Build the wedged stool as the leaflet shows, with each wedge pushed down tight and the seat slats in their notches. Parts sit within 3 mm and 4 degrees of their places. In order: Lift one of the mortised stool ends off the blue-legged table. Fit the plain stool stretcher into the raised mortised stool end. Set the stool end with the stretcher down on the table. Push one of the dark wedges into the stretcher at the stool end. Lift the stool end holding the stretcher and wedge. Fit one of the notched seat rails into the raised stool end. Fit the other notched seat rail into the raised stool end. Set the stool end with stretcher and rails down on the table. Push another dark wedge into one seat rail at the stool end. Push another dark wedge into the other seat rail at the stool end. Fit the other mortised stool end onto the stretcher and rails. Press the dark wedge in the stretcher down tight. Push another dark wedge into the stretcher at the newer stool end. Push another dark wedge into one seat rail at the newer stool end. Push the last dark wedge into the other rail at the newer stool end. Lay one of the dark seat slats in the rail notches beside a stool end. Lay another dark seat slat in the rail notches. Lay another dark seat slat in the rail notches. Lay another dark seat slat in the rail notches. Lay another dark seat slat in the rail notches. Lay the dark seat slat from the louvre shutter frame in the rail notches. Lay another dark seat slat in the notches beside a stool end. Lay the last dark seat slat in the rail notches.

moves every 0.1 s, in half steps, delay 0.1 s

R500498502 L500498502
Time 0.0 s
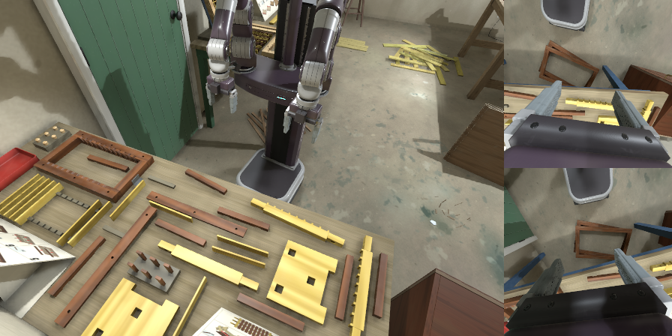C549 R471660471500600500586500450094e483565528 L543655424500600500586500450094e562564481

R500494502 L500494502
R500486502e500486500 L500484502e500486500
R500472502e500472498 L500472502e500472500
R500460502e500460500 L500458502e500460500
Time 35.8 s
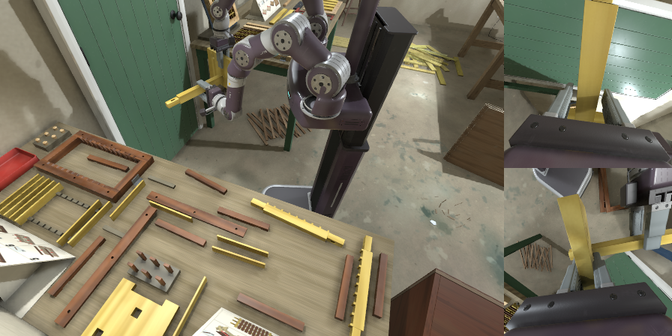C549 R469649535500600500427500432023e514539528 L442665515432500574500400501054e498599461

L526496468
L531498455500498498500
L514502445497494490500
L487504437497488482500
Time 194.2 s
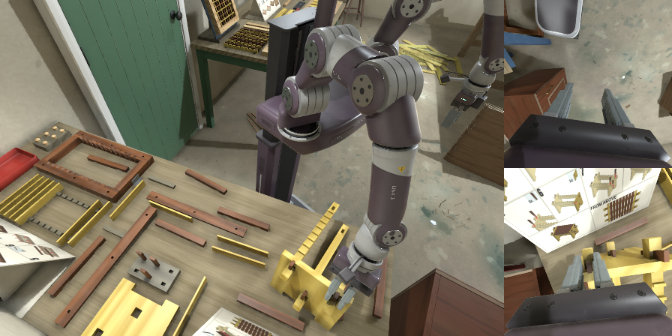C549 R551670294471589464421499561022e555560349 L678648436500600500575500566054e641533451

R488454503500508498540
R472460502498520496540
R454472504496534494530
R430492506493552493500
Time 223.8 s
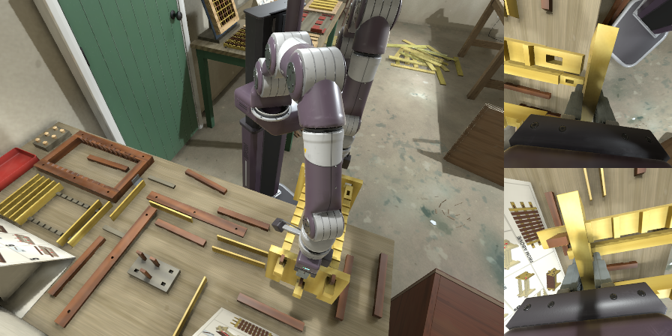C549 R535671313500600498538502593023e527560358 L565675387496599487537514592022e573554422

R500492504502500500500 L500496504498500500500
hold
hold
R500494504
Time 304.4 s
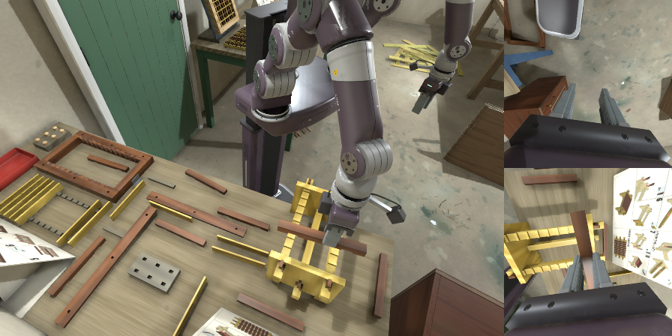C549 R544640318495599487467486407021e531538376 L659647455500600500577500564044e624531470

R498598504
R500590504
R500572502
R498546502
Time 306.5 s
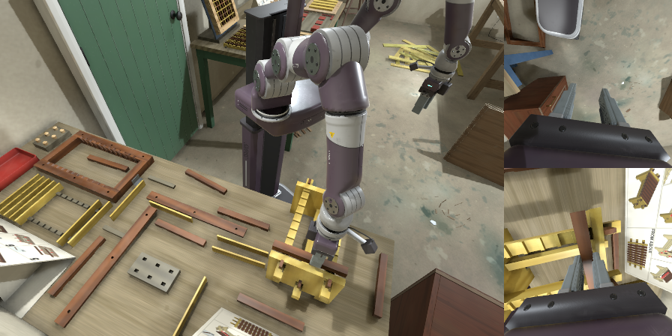C549 R544669318494599487463486408021e535554362 L659647455500600500577500564044e624531470

hold
R500500502
hold
R500502502
hold
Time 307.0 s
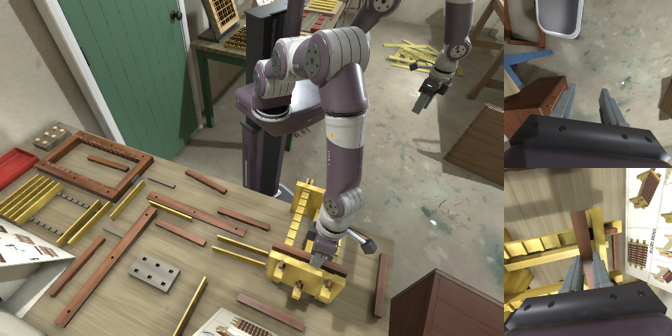C549 R544669318494599487463486408021e535554362 L659647455500600500577500564044e624531470

R500500504
R500500506
R500502504
hold
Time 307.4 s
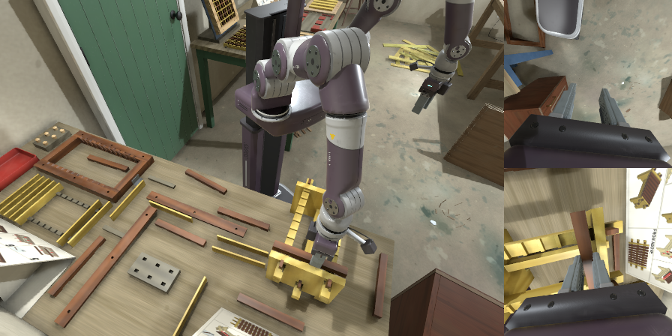C549 R544670319494599486463485408021e536554362 L659647455500600500577500564044e624531470

R498502504
hold
hold
hold
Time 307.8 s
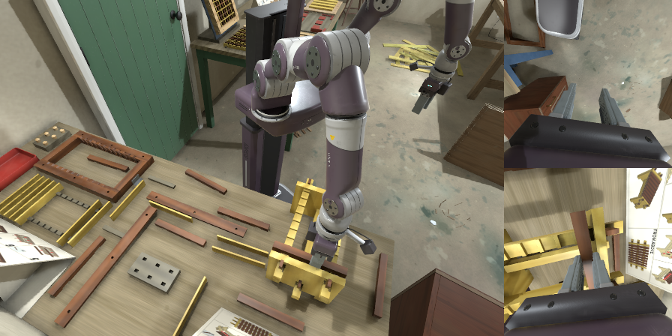C549 R544671318495599486463485408021e536555362 L659647455500600500577500564044e624531470

R498498504502500500514
R500498504502500500504
R500498502
hold
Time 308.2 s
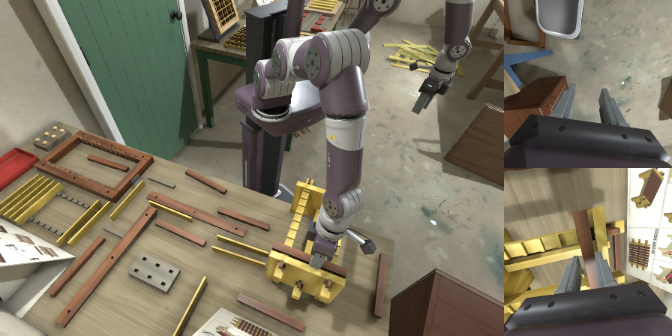C549 R544671319495599487463486408025e536555362 L659647455500600500577500564044e624531470

hold
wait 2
R498490500
R500480500
R500464502
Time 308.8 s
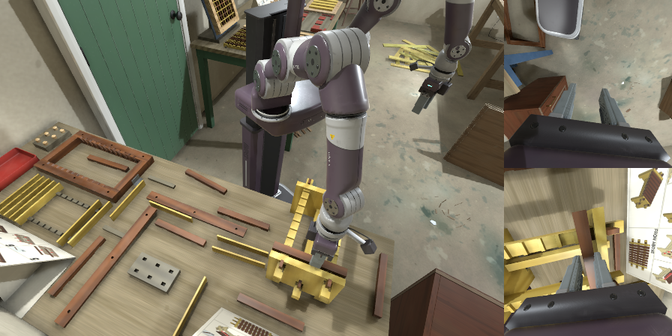C549 R544669319495599487463486408025e536555362 L659647455500600500577500564044e624531470

R500454502
R494458494
R485474483502500502516
R469498458506502502500
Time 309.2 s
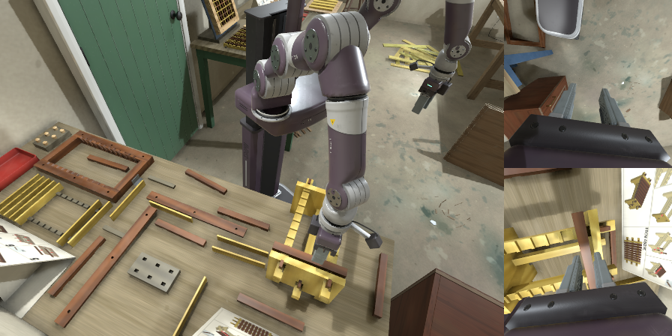C549 R543662318495599487463486408025e534550365 L659647455500600500577500564044e624531470

R455518435510502499500
R443532416512502497500
R437538409512502495500
R442548422509500493500
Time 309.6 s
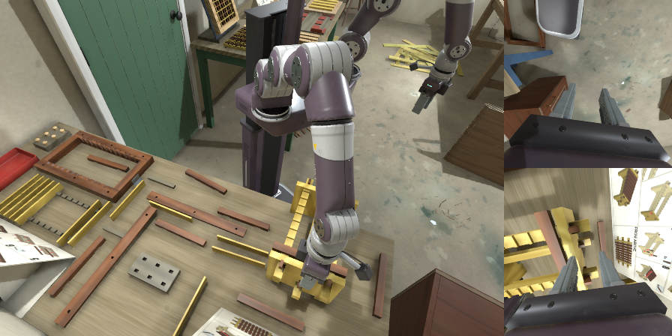C549 R534666304495600495461494408041e529558357 L659647455500600500577500564044e624531470

R455556441506500494500
R473570466502500496500
R487582485
R496586496
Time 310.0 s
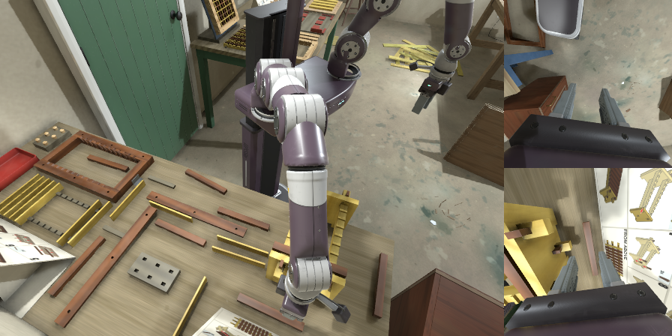C549 R526679293500600500461500408041e522577348 L659647455500600500577500564044e624531470

R498584500
R500568504
R500546504
R500524502
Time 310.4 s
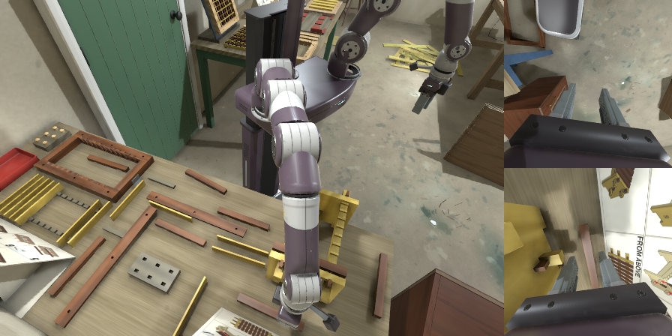C549 R525695292499600500461500408041e522591345 L659647454500600500577500564044e624531470

hold
hold
hold
hold
R502508502
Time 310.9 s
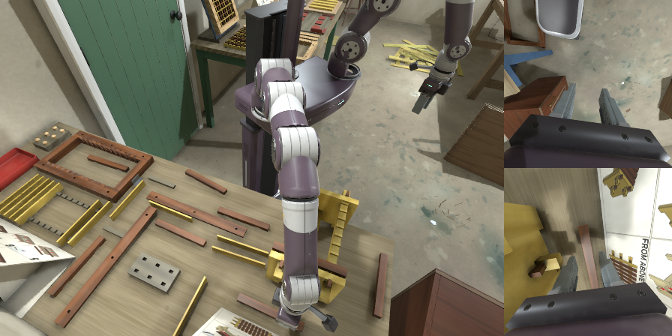C549 R525697292499600499461499408041e522594345 L659647455500600500577500564044e624531470

R502520502
R502530502
R504536504502500498500
R504534502
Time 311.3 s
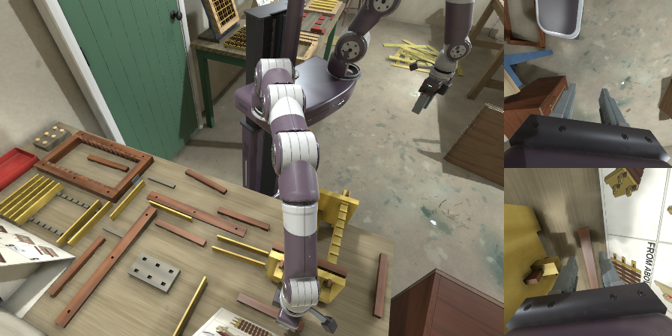C549 R526701292499600500461499408041e522598344 L659647455500600500577500564044e624531470

R502526500
R500520500498500500500
R498518502
R498512502
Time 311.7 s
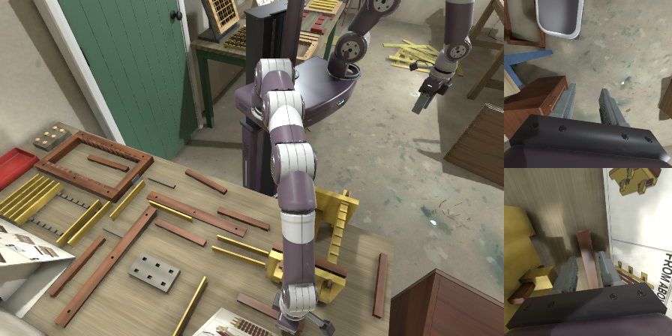C549 R526707292500600500461500408041e522605344 L659647455500600500577500564044e624531470

R498504502
hold
R500498502500500500460
hold
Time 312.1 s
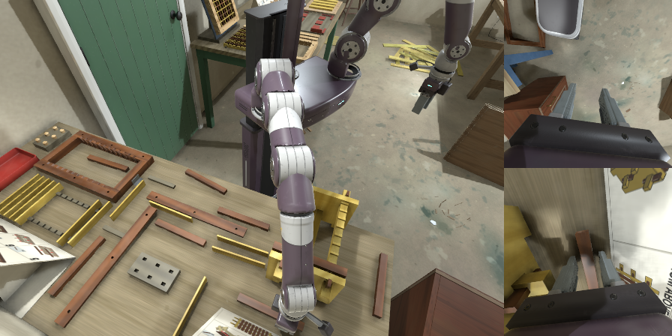C549 R526709292500600500461500408041e522607345 L659647455500600500577500564044e624531470

hold
hold
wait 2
R498490502
R500480502
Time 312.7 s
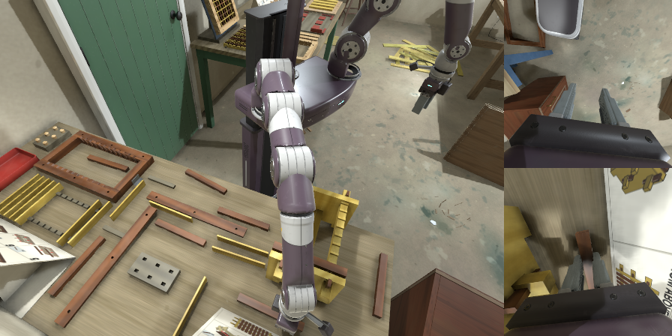C549 R526709292500600500461500408021e522607345 L659647455500600500577500564044e624531470

R500464502
R500452502
R498444502
R498440502500500500500
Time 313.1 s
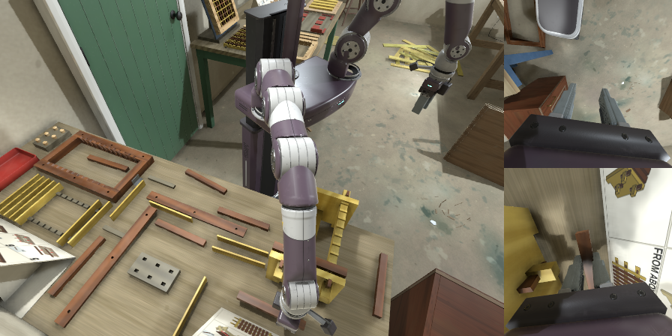C549 R526702292500600500461500408021e522600344 L659647455500600500577500564044e624531470

R498426502498500500500
R498408502498500500500
R500386504496500500500
R500370506496500500500
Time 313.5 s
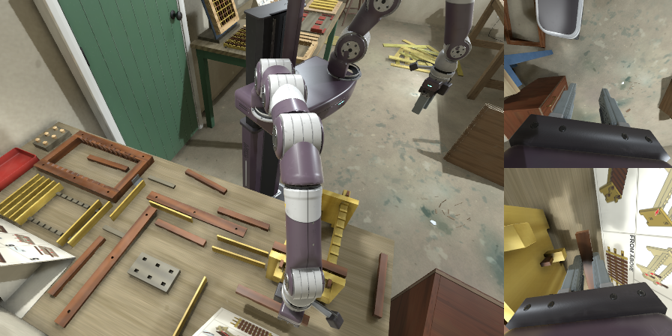C549 R526685292500600498461498408021e522586346 L659647454500600500577500564044e624531470

R503364508496500500500
R507366511496500500500
R520384526496500502500
R536408545498500504500
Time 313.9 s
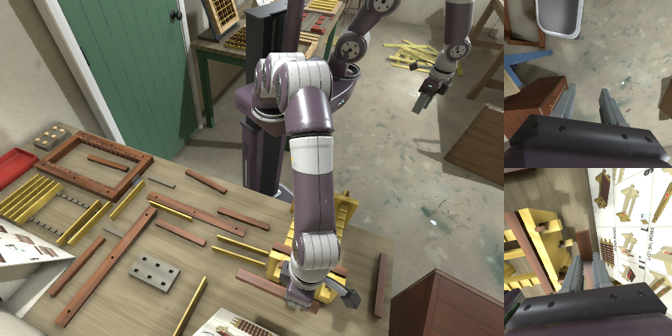C549 R527658293500600493461494408021e522564353 L659647455500600500577500564044e624531470

R560440567496500506500
R577464584496500506500
R582484594496500506500
R580494592496498504500
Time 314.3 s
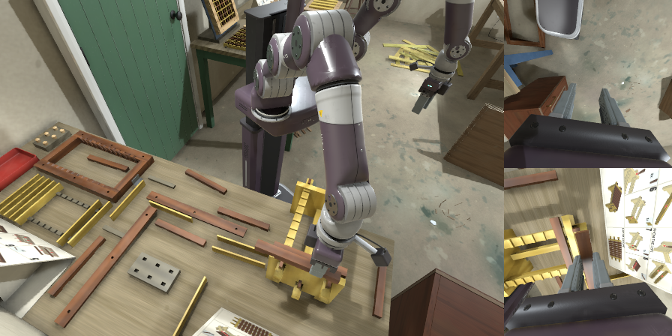C549 R540647307496599490461489408021e529548365 L659647455500600500577500564044e624531470

R564510577496498502500
R547524556498498500500
R525544532
R511560515
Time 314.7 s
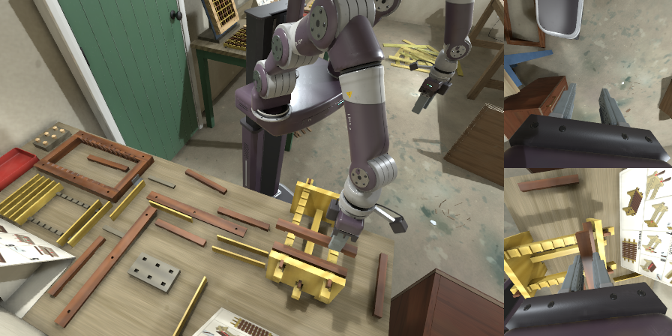C549 R552651321494599487463486408021e537543373 L659647455500600500577500564044e624531470

R502564504
R500558502
R500540502
R500524502
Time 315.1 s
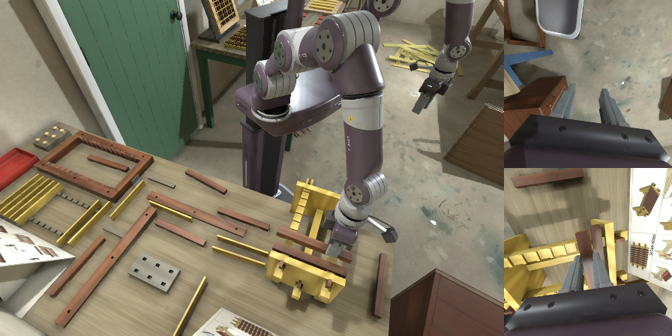C549 R553664322494599488463487408021e540550368 L659647454500600500577500564044e624531470

hold
R498502502
hold
hold
hold
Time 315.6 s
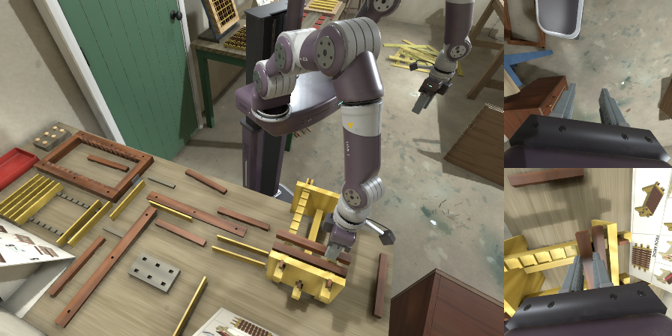C549 R553666322494599487463486408021e541552367 L659647455500600500577500564044e624531470

R498502502
R498508502
R498510502
R500510502
R500508504
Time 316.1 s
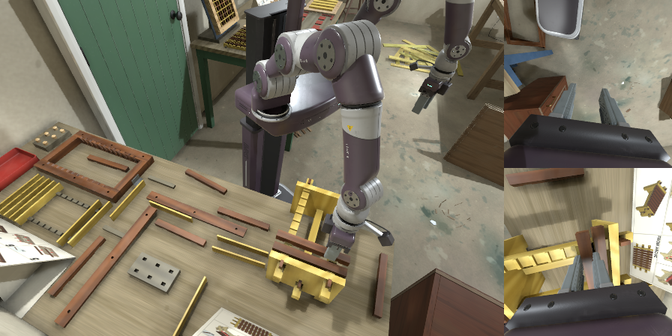C549 R553667322494599487463486408021e541553366 L659647455500600500577500564044e624531470

R500506504
R498504502
hold
R498500500
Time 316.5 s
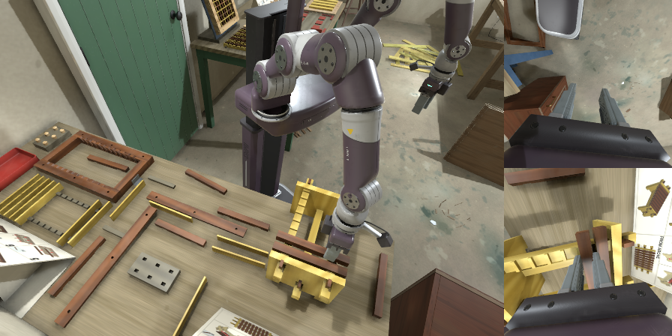C549 R554669322494599487463486408021e541554365 L659647455500600500577500564044e624531470

R500500500
hold
R500500502
R498502502
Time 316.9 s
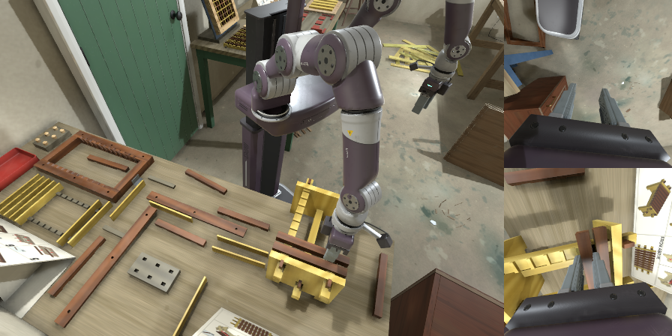C549 R554670322494599487463486408021e542555365 L659647455500600500577500564044e624531470

R498502504
hold
R500500502
hold
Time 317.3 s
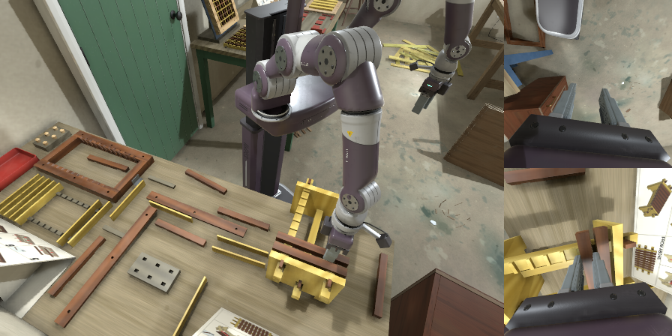C549 R554670323494599487463486408021e542555365 L659647455500600500577500564044e624531470

R498500502
hold
hold
R498498502500500500514
R500498502500500500504
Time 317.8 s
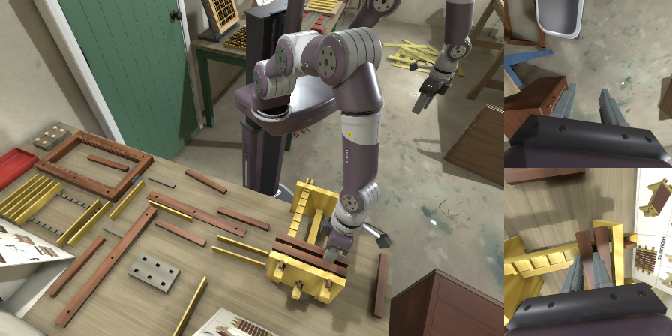C549 R554671322494599487463486408021e542555365 L659647455500600500577500564044e624531470

hold
hold
hold
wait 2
R498490502
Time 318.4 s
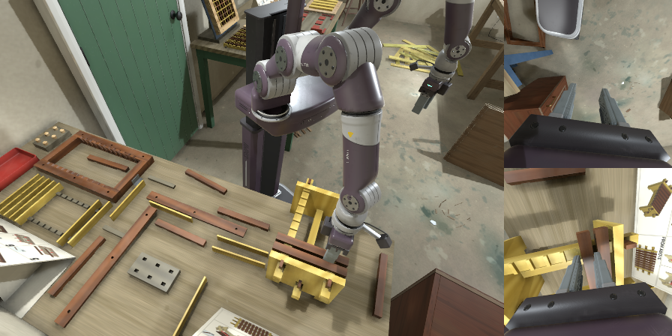C549 R554671323494599487463486408025e542555365 L659647455500600500577500564044e624531470

R498480502
R502466502500496500500
R508458503500490502516
R524470502502476504500
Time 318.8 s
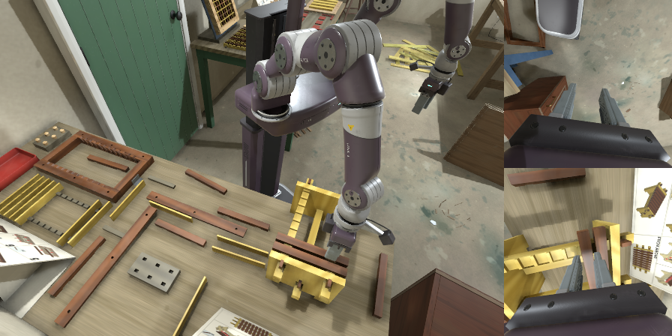C549 R554666322494599487465486408025e541553366 L659647455500600500577500564044e624531470

R542494503504462504500
R560520501506448504500
R572536500508436505500
R578544502508430505500
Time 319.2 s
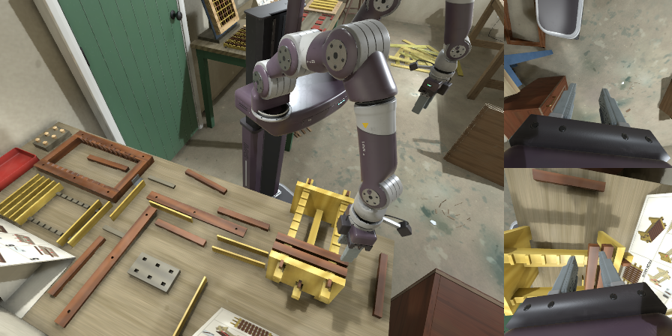C549 R564666323495599489495489401041e545554367 L659647455500600500577500564044e624531470

R581546504508430503500
R581544504508430501500
R581544504508428499500
R580546500508428499500
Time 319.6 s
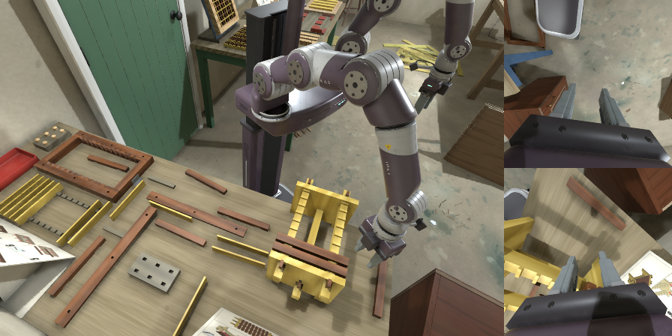C549 R581676323496600493544496410041e556565365 L659647455500600500577500564044e624531470

R580548500508428499500
R576552500506432498500
R566556501506440496500
R548556500504454496500
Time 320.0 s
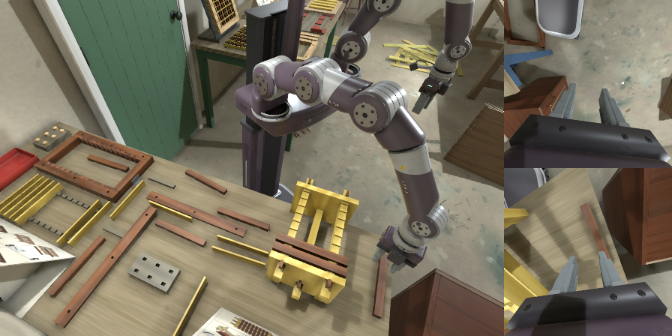C549 R598686322498600498582500443041e565581364 L659647455500600500577500564044e624531470

R532552501502470498500
R514538501500484498500
R502524500
R498510500
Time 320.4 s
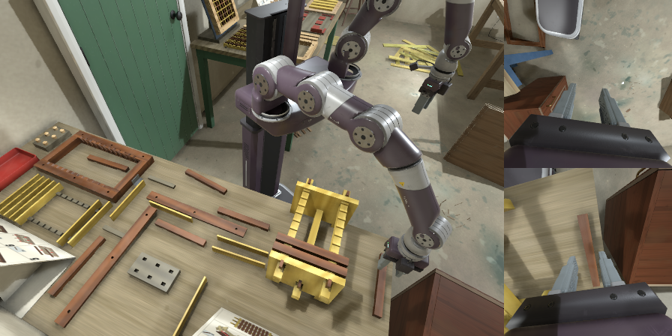C549 R604696322499600499592501460041e568595364 L659647455500600500577500564044e624531470

hold
hold
R498506500
R498518500
R498530500502500498500
